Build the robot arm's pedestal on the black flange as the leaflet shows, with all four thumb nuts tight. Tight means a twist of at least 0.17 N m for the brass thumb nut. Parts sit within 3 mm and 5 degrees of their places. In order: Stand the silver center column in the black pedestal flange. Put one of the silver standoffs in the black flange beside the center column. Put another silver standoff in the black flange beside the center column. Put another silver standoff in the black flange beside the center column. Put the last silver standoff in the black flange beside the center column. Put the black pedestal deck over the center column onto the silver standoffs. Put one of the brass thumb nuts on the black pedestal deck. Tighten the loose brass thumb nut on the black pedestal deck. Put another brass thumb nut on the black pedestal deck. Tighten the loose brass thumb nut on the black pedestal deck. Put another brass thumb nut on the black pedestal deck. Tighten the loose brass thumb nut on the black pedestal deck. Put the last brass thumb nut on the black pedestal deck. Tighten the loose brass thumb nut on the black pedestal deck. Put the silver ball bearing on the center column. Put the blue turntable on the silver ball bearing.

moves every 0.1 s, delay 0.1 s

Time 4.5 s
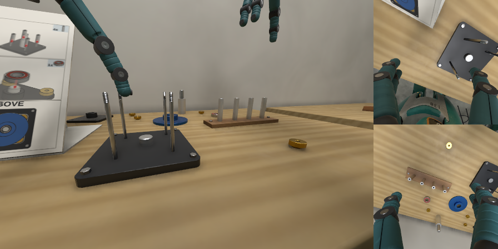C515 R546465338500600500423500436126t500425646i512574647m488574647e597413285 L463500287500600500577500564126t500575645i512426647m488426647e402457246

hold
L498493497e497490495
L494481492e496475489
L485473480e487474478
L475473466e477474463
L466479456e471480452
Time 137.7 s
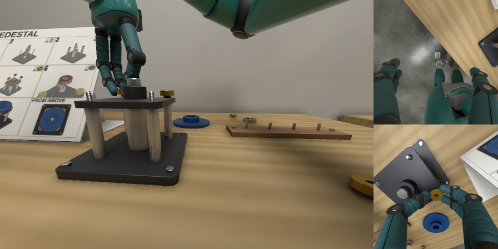C515 R471499311500600500427500569017t500482645i512515647m488517647e538457342 L433482249500600500577500564126t500575645i512426647m488426647e381443199

R500500500500559500500
R500500500500559500500i500492497
R500500500500558500500
R500500500500559500500e502490498
R500499499500559500500
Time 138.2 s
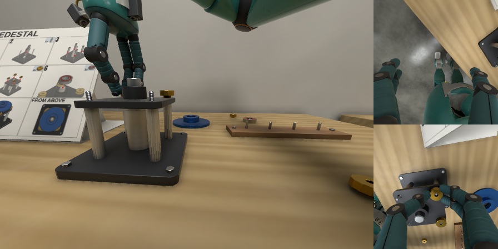C515 R471500312500600500529500596016t500482645i512515646m488516647e538453341 L433482249500600500577500564126t500575645i512426647m488426647e381443199

R500499499500559500500
R500500500500559500500
R500500500500559500500e502492499
R500500500500560500500
R500500500500559500500
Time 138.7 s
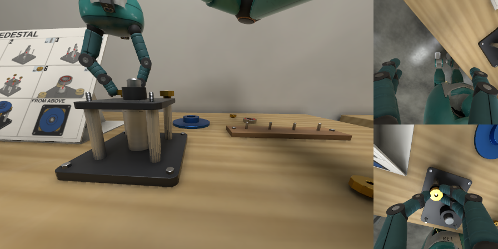C515 R471500312500600500599500516016t500482645i512515646m488516647e539449340 L433483249500600500577500564126t500575645i512426647m488426647e381443199

R500500500500558500500e501491497
R500500500500559500500
R500499500500560500500
R500500500500559500500
R500500500500559500500e503490497
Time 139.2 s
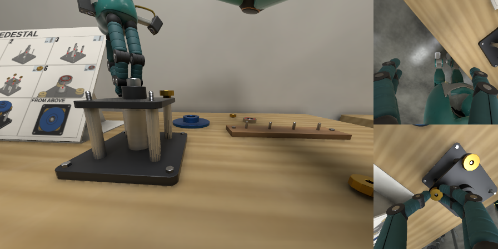C515 R471500312500600500558499418016t500482645i512515646m488516647e540444339 L433482249500600500577500564126t500575645i512426647m488426647e381443199

R500499500500559500500
R500499500500560500500
R500500500500560500500
R500500500500555500500
R500500500500534500500e501492497
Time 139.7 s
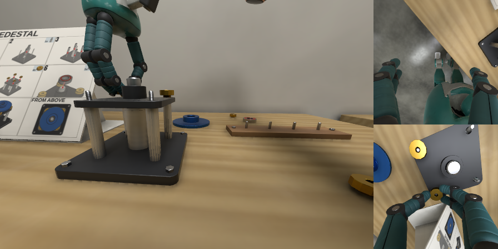C515 R471500312500600500452500412016t500482645i512515646m488516647e541440338 L433482249500600500577500564126t500575645i512426647m488426647e381443200

R500500500500512500500t500510497i500493498m500490497
R500500500500502500500t500508497i500495498m500492497
hold
R500499501t500506498i500496499m500494498
R500498501t500502499i500498499m500498499
R500497500500496500500t500499500i500501500m500501500
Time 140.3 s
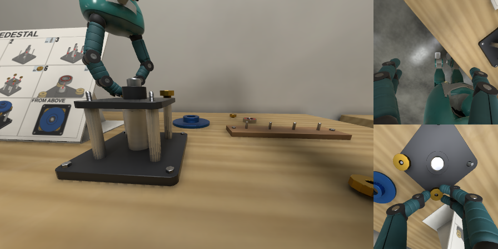C515 R471500312500600500428500431017t500482645i512515647m488516647e542438337 L433482249500600500577500564126t500575645i512426647m488426647e381443199

R500495500500475500500t500498500i500502500m500502500
R499494501500453500500t500497500i500503500m500503500
R499496501500444500500t500496500i500504500m500504500
R499497500500442500500t500497500i500505500m500504500
R500498499501441500500t500499500e498506502
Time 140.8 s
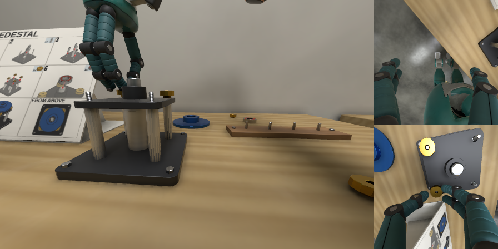C515 R471497312500600499489499401025t500478646i512519647m488520647e541440338 L433482249500600500577500564126t500575645i512426647m488426647e381443199

R500500499501441500500
R499500500500441500500
R499500500500441500500m500500499e498507502
R500500499500440500500
R500500499500441500500
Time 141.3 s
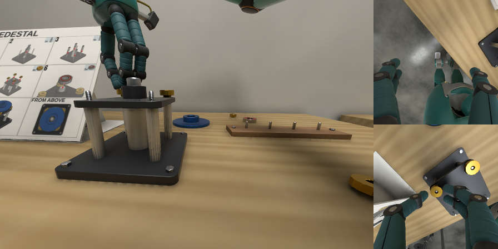C515 R471497312500600500585500447028t500477646i512522647m488522647e540444339 L433482249500600500577500564126t500575645i512426647m488426647e381443199

R500500499500442500500
R500500500500441500500e498507502
R500500500500441500500
R500501499500441500500
R500501499500441500500e497506501
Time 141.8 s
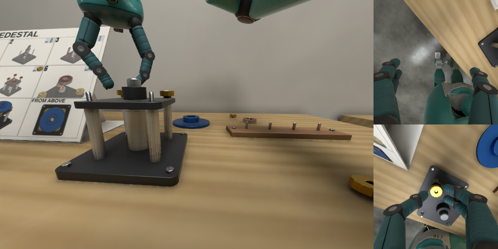C515 R471497312500600500585500552028t500477646i512522647m488522646e539449340 L433482249500600500577500564126t500575645i512426647m488426647e381443199

R501500500500441500500
R501499500500441500500
R501500500500441500500
R500500500500441500500e498506501
R501500500500442500500
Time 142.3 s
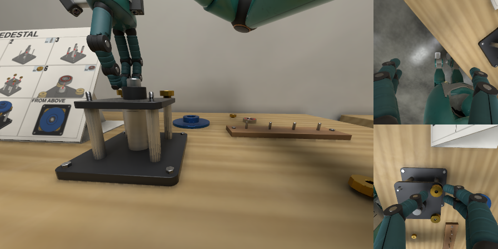C515 R471497312500600500491500600028t500477646i512522647m488522646e538453341 L433482249500600500577500564126t500575645i512426647m488426647e381443199

R501500500500441500500
R501501500500442500500e500505501
R500503501500441500500e503497500
R500505501500441500500
R500506500500440500500e499507501
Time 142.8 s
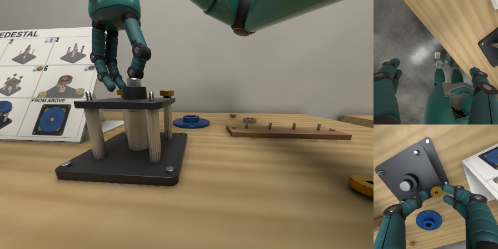C515 R471498312500600500407500537028t500477646i512522647m488522646e538455342 L433482249500600500577500564126t500575645i512426647m488426647e381443199

R500506501500444500500e499508501
R500503501500466500500
hold
hold
R500500500500500500500
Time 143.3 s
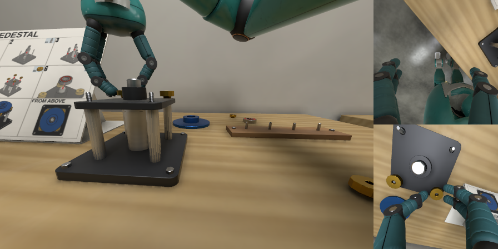C515 R471500312500600500404500473028t500477646i512522647m488522646e538458342 L433483249500600500577500564126t500575645i512426647m488426647e381443199

hold
Rt500504500i500495500m500497500
Rt500505500m500496500
Rt500505500i500495500m500496500
Rt500505500i500494500m500496500
Rt500501500i500494500m500496500
Ri500499499m500501500
Rt500506498i500496498m500497499
Rt500511496i500493497m500494498
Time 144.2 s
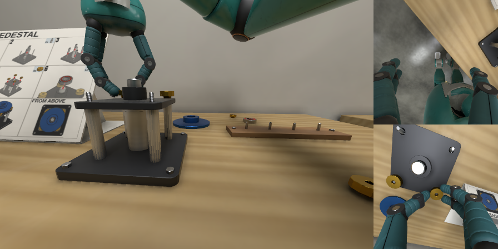C515 R471500312500600500404500473019t500481646i512517647m488518647e538458342 L433483249500600500577500564126t500575645i512426647m488426647e381443199

R500500500500504500500t500514495i500490497m500491497
R500500499500525500500t500512495i500490496
R500500499500547500500t500512495m500491497
R499500499500557500500e502491499
R499500499500558500500
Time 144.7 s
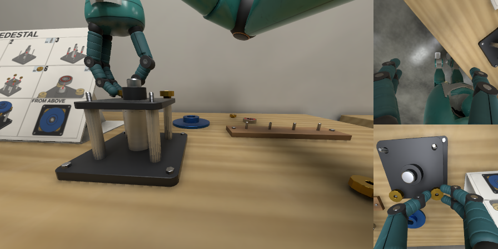C515 R472500312500600500402500520016t500483645i512516646m488517646e538458342 L433483249500600500577500564126t500575645i512426647m488426647e381443199

R499500500500559500500
R499500500500559500500
R499500500500559500500e503491499
R499500500500559500500
R500500500500559500500
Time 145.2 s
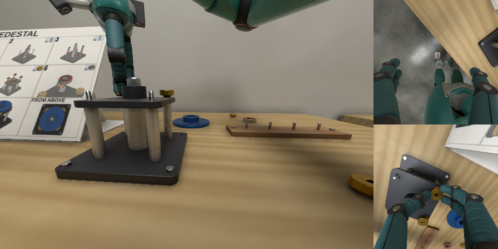C515 R471499311500600500475500597016t500483645i512516646m488517646e538452341 L433482250500600500577500564126t500575645i512426647m488426647e381443200

R500500500500559500500
R500500500500559500500e502491498
R500500500500559500500
R500500501500559500500
R500500501500559500500
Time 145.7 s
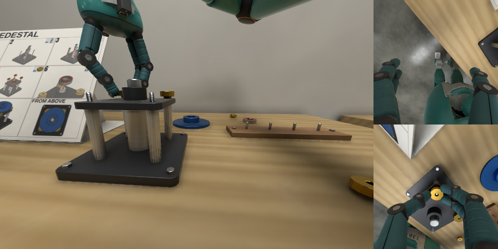C515 R471500312500600500575500566016t500483645i512516646m488517646e539449340 L433483249500600500577500564126t500575645i512426647m488426647e381443199

R500500500500559500500e502490497
R501500500500560500500
R501500500500559500500
R501500500500559500500
R501500500500559500500e501489496
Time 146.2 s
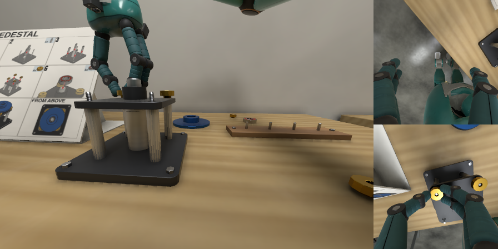C515 R471500312500600500592500461016t500483645i512516646m488516646e540445339 L433483249500600500577500564126t500575645i512426647m488426647e381443199

R501500500500558499500
R501499500500559500500
R501500500500559500500
R501500499500559500500
R501500499500558500500e502491497
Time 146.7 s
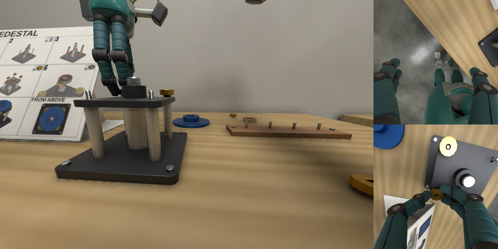C515 R471500312500600500506500400016t500483645i512516646m488516646e541440338 L433482250500600500577500564126t500575645i512426647m488426647e381443200

R501500499500559500500
R501500499500555500500
R501500499499535500500
hold
R500500500500502500500
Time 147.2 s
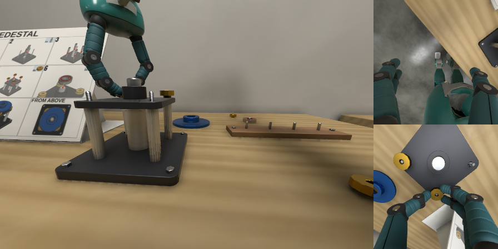C515 R471500312500600500428500431016t500483645i512516646m488517646e542437337 L433482249500600500577500564126t500575645i512426647m488426647e381443199

hold
hold
R500498500t500508497i500495498m500495498
R500496499500496500500t500503499i500498499m500498499
R500495500500477500500t500499500i500501500m500501500e500498499
R500493500500456500500t500498500i500502500m500502500
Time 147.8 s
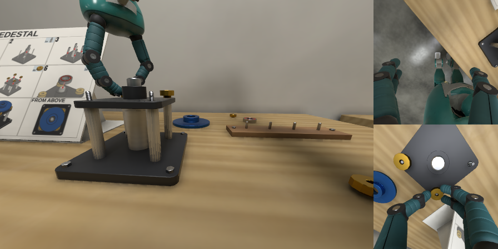C515 R471500312500600500429500429017t500482645i512516646m488517646e542437337 L433482249500600500577500564126t500575645i512426647m488426647e381443199

R499493500500447500500t500497500i500503500m500503500
R499496500500445500500t500496500i500504500m500503500
R499499500500446500500m500503500
R500500500500445500500t500498500e499506502
R499500500500445500500i500502500
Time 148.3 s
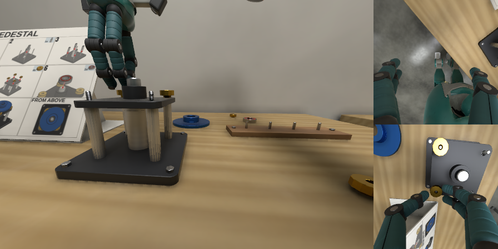C515 R471497312500600500515500401025t500478646i512520646m488520646e541440338 L433482249500600500577500564126t500575645i512426647m488426647e381443199

R499500500500446500500t500499500
R500500499500446500500
R500500499500446500500e498506502
R500500499500445500500
R499500499500445500500
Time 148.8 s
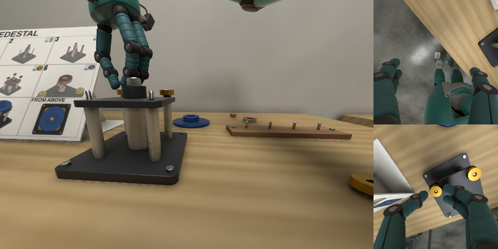C515 R471497312500600500592500462028t500477646i512522646m488521646e540444339 L433482249500600500577500564126t500575645i512426647m488426647e381443199

R500502500500445500500e498508502
R500500500500446500500
R500500499500446500500
R500500499500446500500e499505501
R501501500500446500500
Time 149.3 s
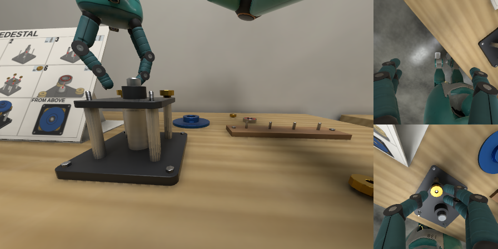C515 R471497311500600500580500560028t500477646i512522646m488521646e539448340 L433482249500600500577500564126t500575645i512426647m488426647e381443199

R501500500500445500500
R501500500500445500500
R501500500500446500500e499505501
R500500500500445500500
R500500500500445500500
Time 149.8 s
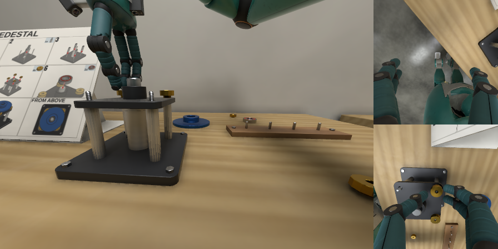C515 R471497311500600500491500600028t500477646i512522646m488521646e538451341 L433482249500600500577500564126t500575645i512426647m488426647e381443199

R501503501500445500500
R501506501500445500500e501509502
R501506500500445500500e499508501
R500505500500449500500e499508501
R500504500500469500500
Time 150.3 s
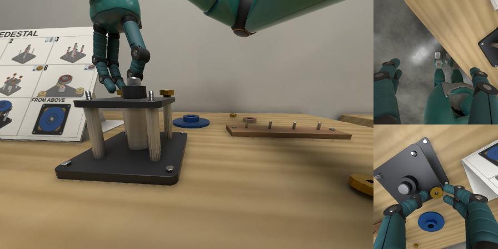C515 R471499312500600500409500542028t500477646i512522646m488521646e538456342 L433482249500600500577500564126t500575645i512426647m488426647e381443199

hold
R500500500500498500500
hold
hold
Rt500504500i500496500m500497500
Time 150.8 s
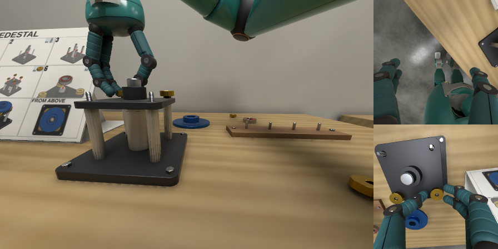C515 R472500312500600500401500515028t500477646i512522646m488521646e538458342 L433483249500600500577500564126t500575645i512426647m488426647e381443199

Rt500505500m500496500
Rt500505500i500496500
Rt500505500i500496500m500496500
Rt500505500i500496500m500496500
Rt500500499i500495500m500501500
Rt500509496i500494498m500494498
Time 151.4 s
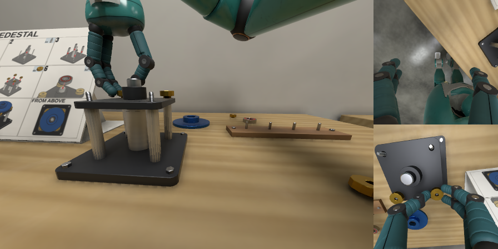C515 R471500312500600500401500516019t500482646i512517647m488518647e538458342 L433482249500600500577500564126t500575645i512426647m488426647e381443199

Rt500517492i500488495m500488495
R500500500500504500500t500521491i500486494m500484494
R500500500500525500500t500516493i500489495m500488496
R499500500500547500500t500516493
R499500500500557500500i500488496m500488496
R499500500500559500500t500518492i500488495m500487495e503490499
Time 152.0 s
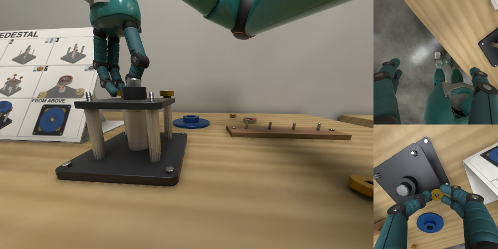C515 R471500311500600500419500559016t500484645i512516646m488517646e538457342 L433482249500600500577500564126t500575645i512426647m488426647e381443199

R499500500500559500500t500520491i500486495m500485495
R499500501500559500500t500522490i500484494m500483494
R500500501500559500500t500522489
R500500501500559500500e502490498
R500500501500559500500
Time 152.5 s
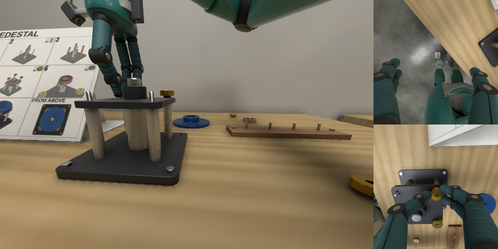C515 R471500311500600500517500599015t500484645i512516646m488516646e538453341 L433482249500600500577500564126t500575645i512426647m488426647e381443200

R500500501500559500500
R500500501500559500500
R500499501500560500500
R501500501500559500500e503491499
R501500500500559500500
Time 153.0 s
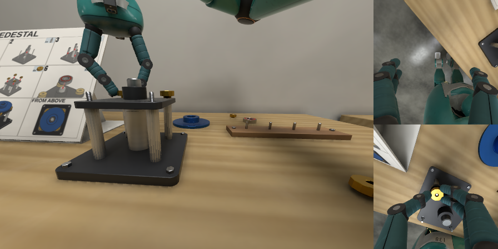C515 R470500312500600500596500528015t500484645i512516646m488516646e539449340 L433483249500600500577500564126t500575645i512426647m488426647e381443199

R501499500500559500500
R501500500500558500500e503492498
R501500500500551500500
R501499500500542500500
R501499500500535500500
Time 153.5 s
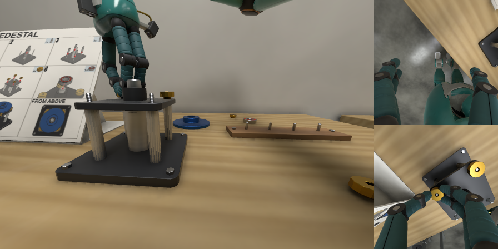C515 R471501312500600500574500433015t500484645i512515646m488517646e540445339 L433483249500600500577500564126t500575645i512426647m488426647e381444199

R500500499500527500500
R500500499500516500500
hold
Rt500522490i500487494m500481492
hold
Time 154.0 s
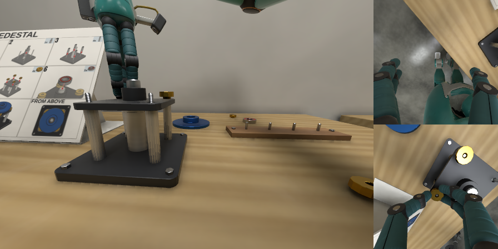C515 R471501312500600500548500412015t500484645i512514646m488517647e541444339 L433483249500600500577500564126t500575645i512426647m488426647e381443199

R499499499500502500500
R499499499500514500500e502493498
R499500498500525501500
R499499498500519501500
Ri500490496m500480491
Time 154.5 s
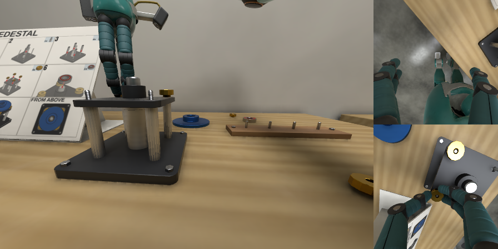C515 R471500313500600500527500404014t500484645i512512645m488518647e541442338 L433482250500600500577500564126t500575645i512426647m488426647e381443200

R497499498
hold
Rt500517493i500493497m500484494
R497498498t500506498i500498499m500494498
R497496498t500499500i500501500m500501500
R498489498500499500500t500498500i500502500m500502500
R500482500500496500500t500497500i500503500m500503500
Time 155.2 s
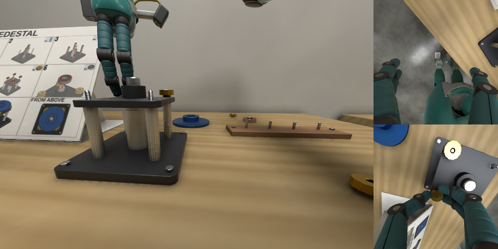C515 R472499312500600500524500403017t500482646i512513645m488520647e541441338 L433482249500600500577500564126t500575645i512426647m488426647e381443199

R509484508500488500500t500496500i500505500m500504500
R521490518500479500500t500493500i500509501m500505500
R533498528500473500500t500494500i500509501
R542504536500470500500i500507501
R545507538500467500500
